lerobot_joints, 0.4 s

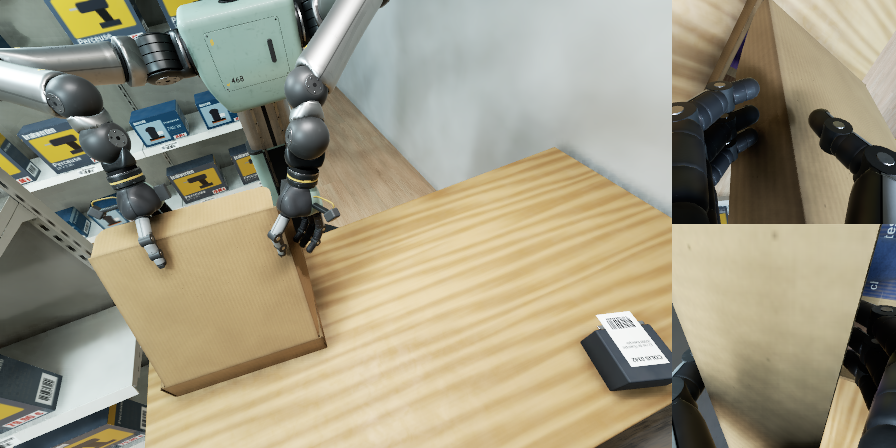R joints 124 62 -120 119 -69 -7 -36, 558 -324 331, 42 0 -91, -91 -1 -42, 95, tips 0 -57 145, 23 56 146, 0 55 147, -23 56 147. L joints 115 7 -126 79 -35 23 -70, 652 -65 307, 19 -38 -91, 39 -82 42, 39, tips 0 29 145, 23 -28 147, 0 -28 147, -23 -29 147. Torso joints 854. Base. Camera 1073 -59 805, -65 15 -74, 35 93 -12
{"right_j1.pos": 124.3, "right_j2.pos": 62.0, "right_j3.pos": -119.9, "right_j4.pos": 119.3, "right_j5.pos": -68.9, "right_j6.pos": -6.8, "right_j7.pos": -35.5, "right_grip.pos": 75, "right_thumb_x.pos": 0.0, "right_thumb_y.pos": -57.0, "right_thumb_z.pos": 145.0, "right_index_x.pos": 23.0, "right_index_y.pos": 55.6, "right_index_z.pos": 146.1, "right_middle_x.pos": 0.0, "right_middle_y.pos": 55.5, "right_middle_z.pos": 146.9, "right_ring_x.pos": -23.0, "right_ring_y.pos": 55.6, "right_ring_z.pos": 146.9, "left_j1.pos": 114.7, "left_j2.pos": 7.3, "left_j3.pos": -125.7, "left_j4.pos": 79.4, "left_j5.pos": -35.2, "left_j6.pos": 23.4, "left_j7.pos": -70.3, "left_grip.pos": 31, "left_thumb_x.pos": 0.0, "left_thumb_y.pos": 29.4, "left_thumb_z.pos": 145.0, "left_index_x.pos": 23.0, "left_index_y.pos": -27.7, "left_index_z.pos": 146.5, "left_middle_x.pos": 0.0, "left_middle_y.pos": -27.8, "left_middle_z.pos": 146.6, "left_ring_x.pos": -23.0, "left_ring_y.pos": -28.9, "left_ring_z.pos": 146.8, "t1.pos": 854.3, "forward.pos": 0.0, "left.pos": 0.0, "turn_left.pos": 0.0}

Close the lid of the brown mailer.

{"right_j1.pos": 124.3, "right_j2.pos": 62.0, "right_j3.pos": -119.9, "right_j4.pos": 119.3, "right_j5.pos": -68.9, "right_j6.pos": -6.8, "right_j7.pos": -35.5, "right_grip.pos": 75, "right_thumb_x.pos": 0.0, "right_thumb_y.pos": -57.1, "right_thumb_z.pos": 144.9, "right_index_x.pos": 23.0, "right_index_y.pos": 55.7, "right_index_z.pos": 146.0, "right_middle_x.pos": 0.0, "right_middle_y.pos": 55.8, "right_middle_z.pos": 146.9, "right_ring_x.pos": -23.0, "right_ring_y.pos": 56.0, "right_ring_z.pos": 146.9, "left_j1.pos": 114.3, "left_j2.pos": 6.4, "left_j3.pos": -124.9, "left_j4.pos": 80.2, "left_j5.pos": -35.4, "left_j6.pos": 22.1, "left_j7.pos": -69.1, "left_grip.pos": 32, "left_thumb_x.pos": 0.0, "left_thumb_y.pos": 29.4, "left_thumb_z.pos": 145.0, "left_index_x.pos": 23.0, "left_index_y.pos": -27.8, "left_index_z.pos": 146.5, "left_middle_x.pos": 0.0, "left_middle_y.pos": -27.4, "left_middle_z.pos": 146.4, "left_ring_x.pos": -23.0, "left_ring_y.pos": -27.9, "left_ring_z.pos": 146.6, "t1.pos": 854.3, "forward.pos": 0.0, "left.pos": 0.2, "turn_left.pos": 0.0}
